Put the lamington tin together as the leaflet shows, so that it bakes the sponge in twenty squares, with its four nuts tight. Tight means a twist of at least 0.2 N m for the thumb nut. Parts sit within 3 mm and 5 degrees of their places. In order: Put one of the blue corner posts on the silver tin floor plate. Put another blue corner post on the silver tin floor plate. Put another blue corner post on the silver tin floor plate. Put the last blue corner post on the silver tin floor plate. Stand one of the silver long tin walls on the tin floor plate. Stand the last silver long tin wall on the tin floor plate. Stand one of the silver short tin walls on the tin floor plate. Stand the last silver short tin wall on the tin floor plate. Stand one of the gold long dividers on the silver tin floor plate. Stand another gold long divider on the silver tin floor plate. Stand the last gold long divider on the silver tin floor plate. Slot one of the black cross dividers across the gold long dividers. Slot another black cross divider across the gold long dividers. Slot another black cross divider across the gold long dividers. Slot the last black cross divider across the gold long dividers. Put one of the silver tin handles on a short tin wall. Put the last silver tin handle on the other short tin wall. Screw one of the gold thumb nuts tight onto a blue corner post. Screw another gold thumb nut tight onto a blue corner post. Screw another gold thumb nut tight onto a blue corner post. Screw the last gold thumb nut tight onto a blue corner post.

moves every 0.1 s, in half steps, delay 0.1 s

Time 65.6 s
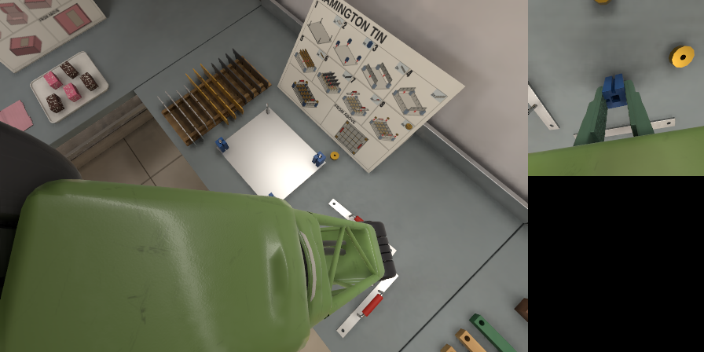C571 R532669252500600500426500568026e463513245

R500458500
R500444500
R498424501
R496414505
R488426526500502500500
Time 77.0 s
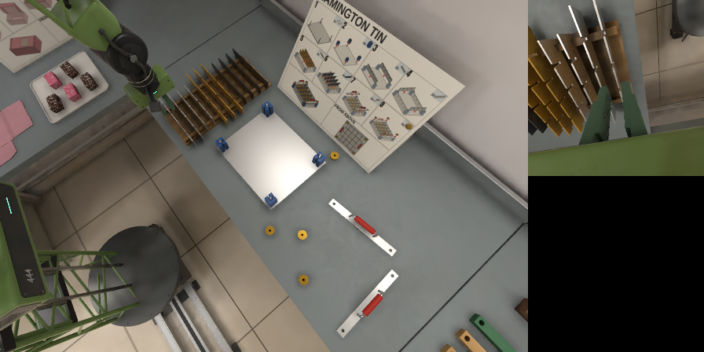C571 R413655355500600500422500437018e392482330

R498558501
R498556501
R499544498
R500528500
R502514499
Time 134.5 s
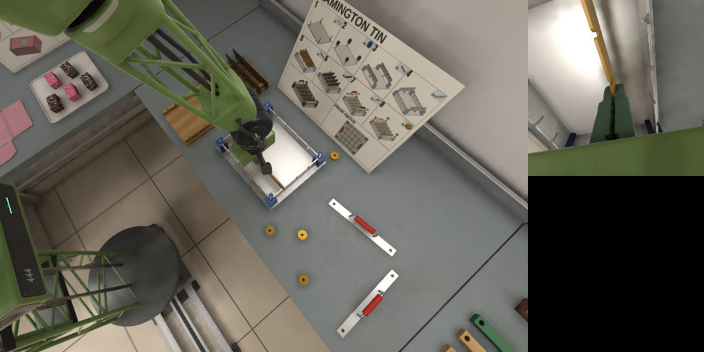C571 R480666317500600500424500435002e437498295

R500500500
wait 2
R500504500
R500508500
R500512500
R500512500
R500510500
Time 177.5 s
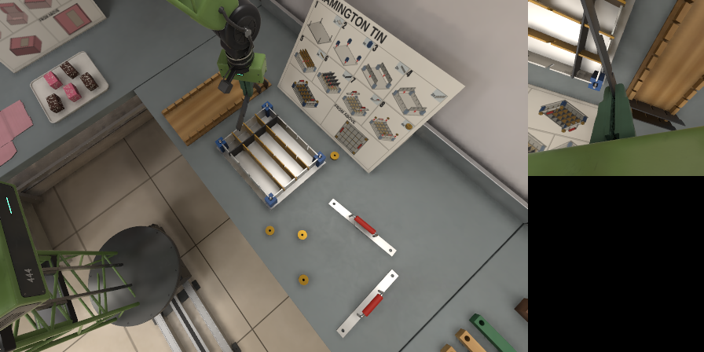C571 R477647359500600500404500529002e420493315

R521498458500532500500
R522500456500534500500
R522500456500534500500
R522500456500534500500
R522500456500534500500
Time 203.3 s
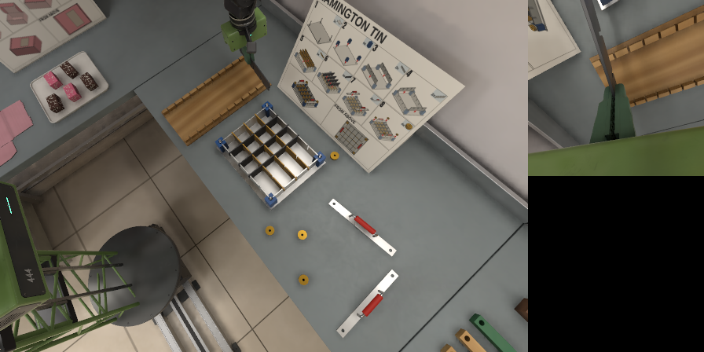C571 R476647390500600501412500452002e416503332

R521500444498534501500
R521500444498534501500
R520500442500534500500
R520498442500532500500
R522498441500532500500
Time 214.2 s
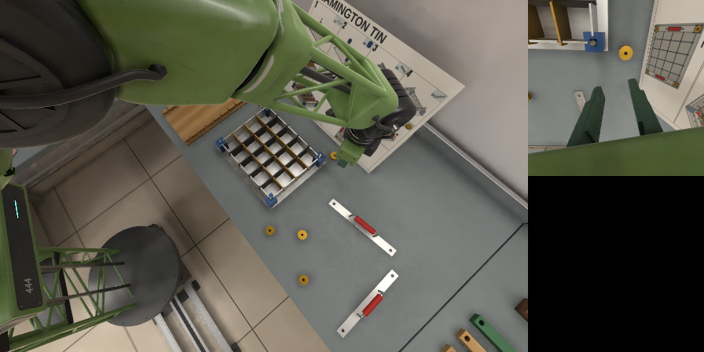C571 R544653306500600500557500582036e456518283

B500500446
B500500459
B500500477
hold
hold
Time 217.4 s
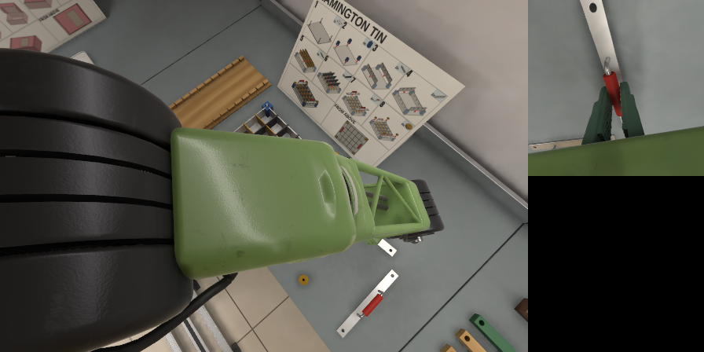C571 R553668269500600500569500573014e469527255

R499456498
R500440500
R499430503
R494430506
R489436512500498500500
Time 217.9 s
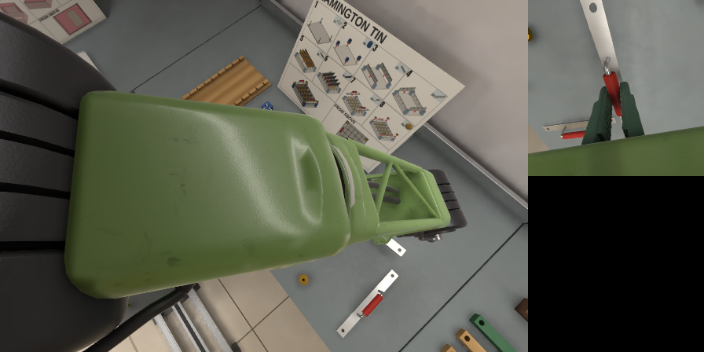C571 R553653269500600500569500573014e463517255

R472458527500494500500
R456478542500490500500
R447494550500480500500
R447498550501472502500
R448498549501468502500
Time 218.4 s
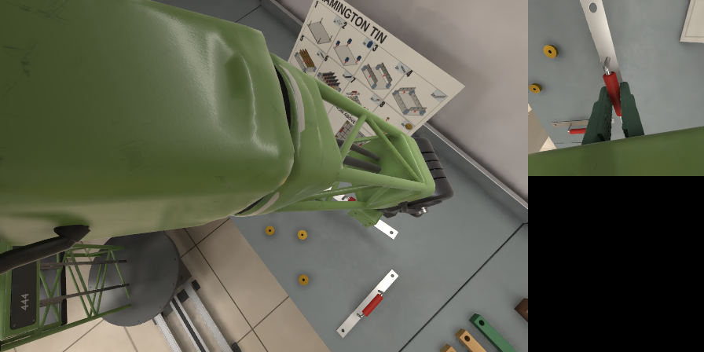C571 R543647279501600500560500580014e457509259

R447500550498466501500
R447500550498466501500
R447500550500468500500
R448502549501468502500
R447498550501466502500
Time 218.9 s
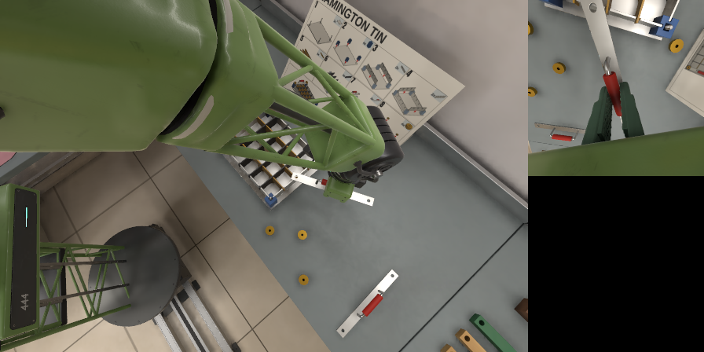C571 R529647292501600500533500594014e451502268

R448498549500466500500
R447498550500468500500
R447500550500468500500
R447500550500468500500
R445498549500468500500
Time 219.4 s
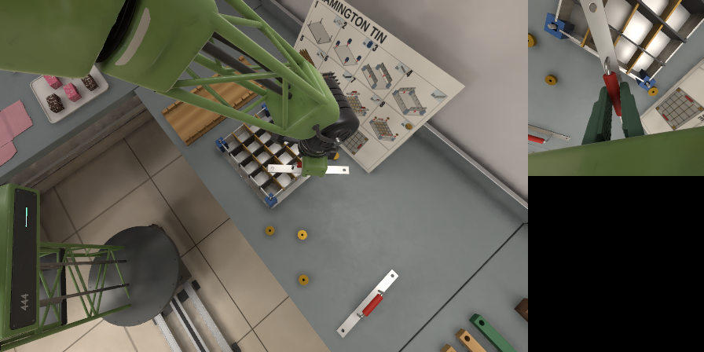C571 R514647305501600500502500600014e444497278

R447498550501466502500
R445500549501466502500
R448500549500468500500
R448498549500468500500
R447498550500466500500
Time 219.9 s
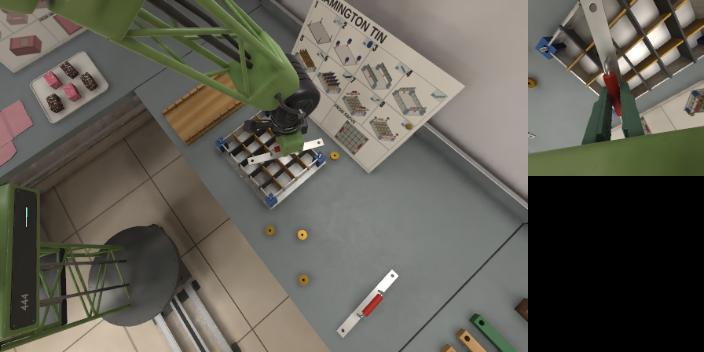C571 R499647320501600500469500595014e435492289

R448498549500468500500
R449498551500468500500
R448500552499466503500
R448500552499468503500
R447498550500476500500
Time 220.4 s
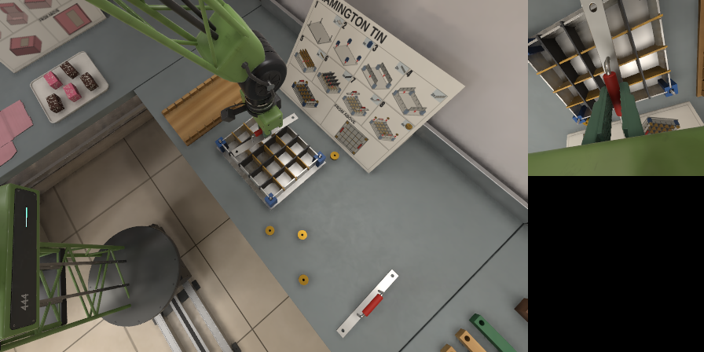C571 R485647334500600500442500581014e427490298

R445500549500484500500
R447502550
R450506548
R463518535
R478528521
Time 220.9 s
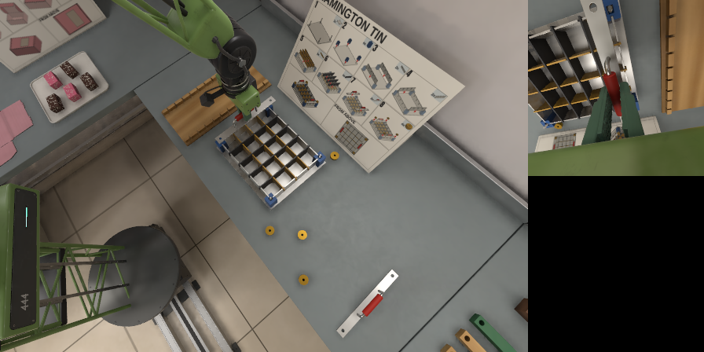C571 R471648346500600500436500577014e420489308

R492528510
R497520502502498499500
R498510501
R500504500
hold
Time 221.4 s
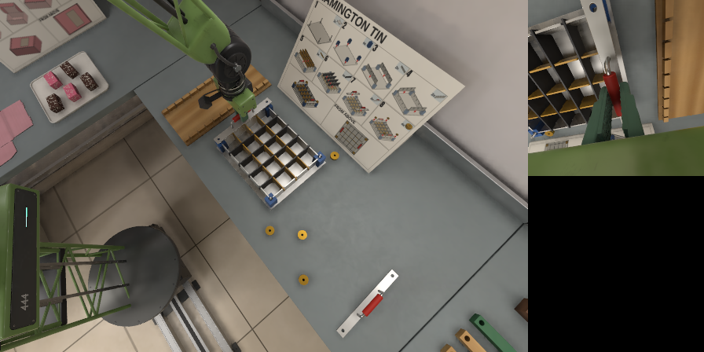C571 R470653347500600500435500576014e421492310

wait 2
R501502502
hold
R501504502
R500504500
R500506500
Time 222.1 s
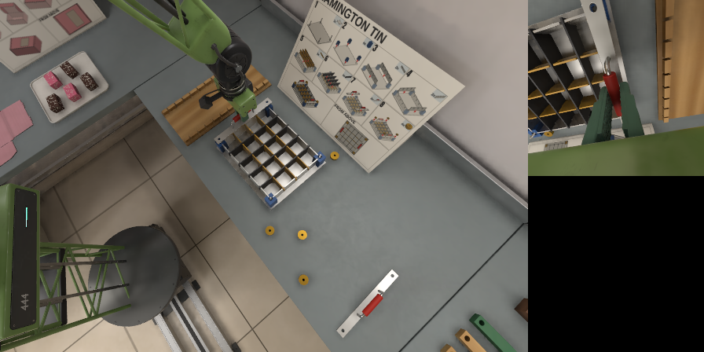C571 R470654347500600500435500576014e422492310

R500506500
R500506500
R498506501
R498506501
R500504500
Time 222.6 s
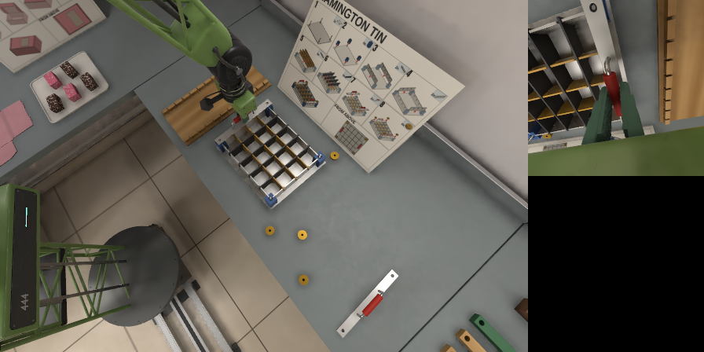C571 R470655347501600500435500576014e422493311

hold
hold
hold
R500502500
R499506498
R500506500
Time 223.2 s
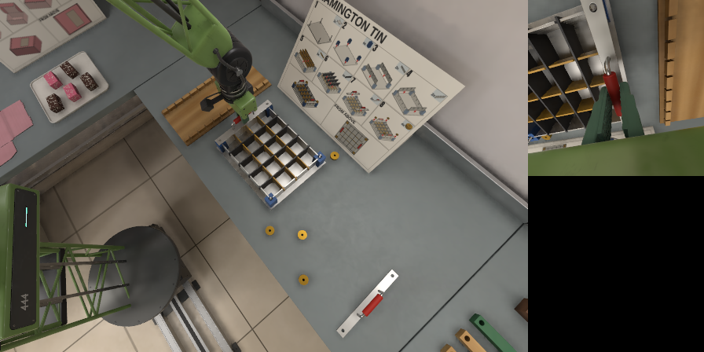C571 R470657347501600500435500576014e423494311

R500504500
R500504500
hold
hold
hold
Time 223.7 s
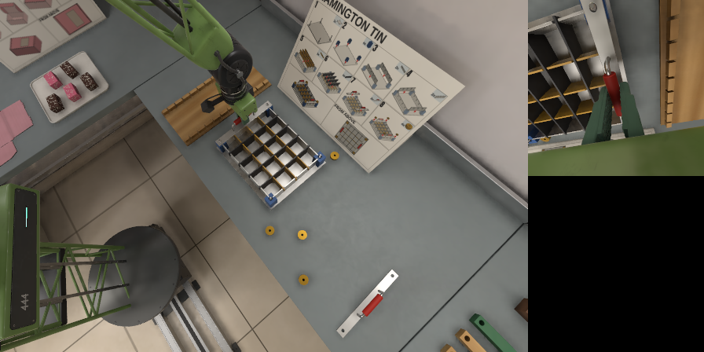C571 R470657347500600500435500576014e423495311

R500500500500500500522
hold
hold
hold
hold
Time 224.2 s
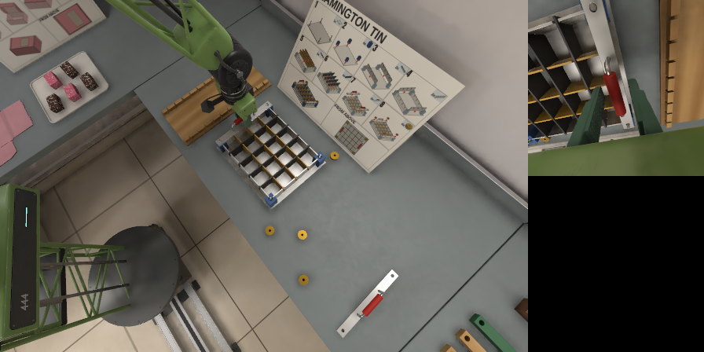C571 R470657347500600500435500576036e423495311

hold
R500490500
R498478501
R498460501
R502448496
R517450475
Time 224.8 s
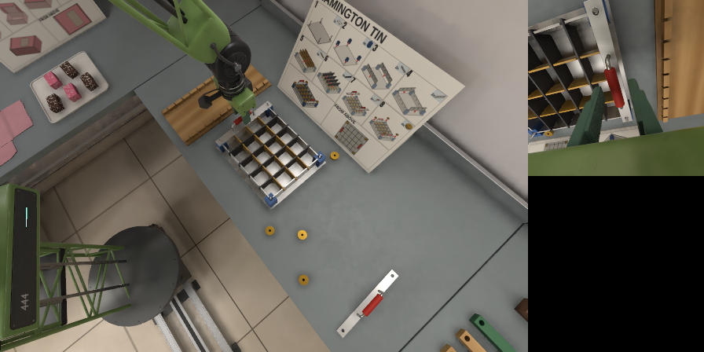C571 R470651347501600500435500576036e421492310

R532464449
R546484434
R549498427
R551506423
R553506422
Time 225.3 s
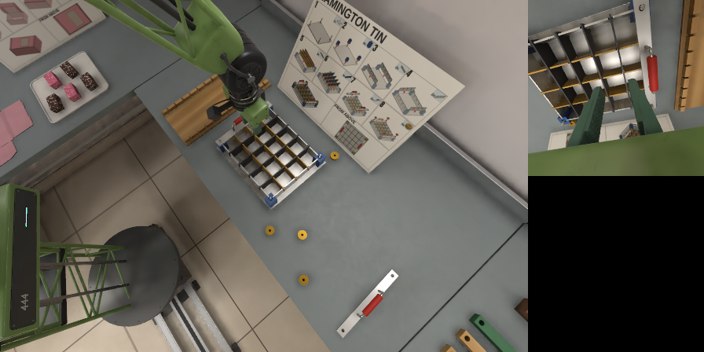C571 R482646330500600500435500576036e426487296

R551504423
R548504422500498500500
R549504420
R550504419
R551506420
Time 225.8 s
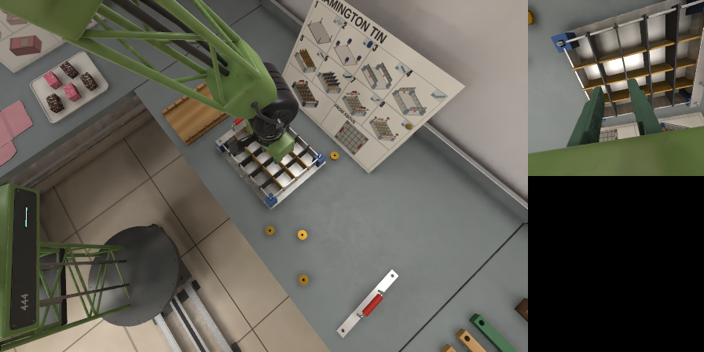C571 R495647309500600501435499576036e435489282

R550506421
R550504421
R551504423499498498500
R551506423
R550506421
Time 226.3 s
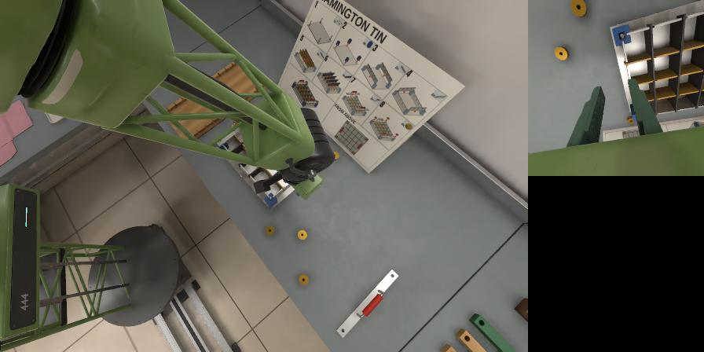C571 R509648288501600501434500575036e443492268

R550506421
R551504423
R553504422500498500500
R551504420
R550504421
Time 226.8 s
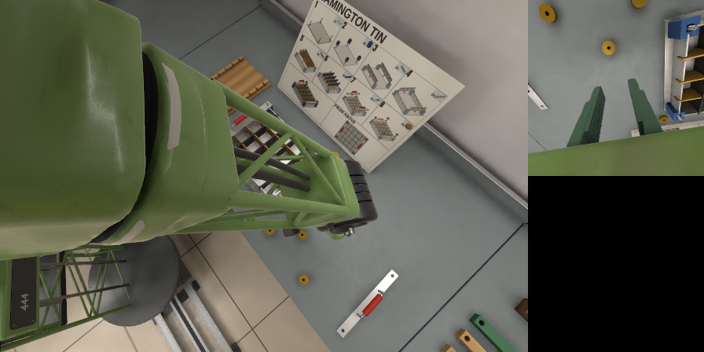C571 R521649269500600501433500574036e449496257

R551504423
R550506421
R550506421
R548506422
R550504421499498498500
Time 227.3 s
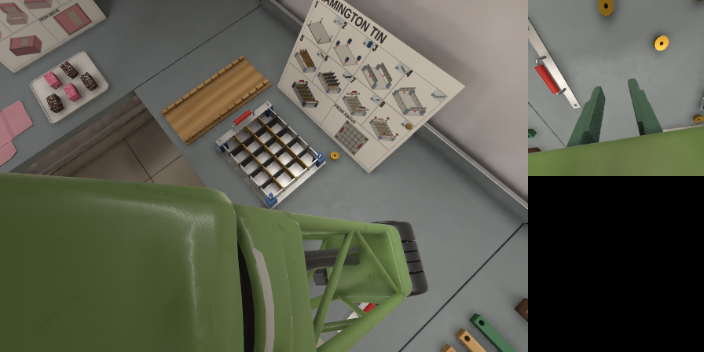C571 R536651246500600501433500574036e456503240

R549504424
R549504424
R551504423
R549512427
R535540447
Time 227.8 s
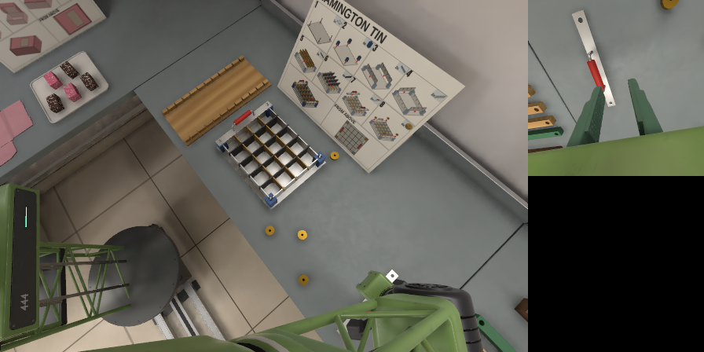C571 R549652226500600501433500574036e463512227

R520564471
R509572487
R502562496
R500544500
R498530501
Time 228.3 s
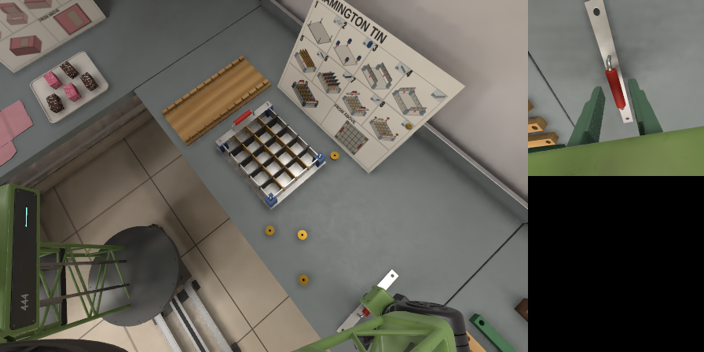C571 R552668221501600500433500574036e469523224

R498516501
R500504500
hold
hold
R500500500500500500472
hold
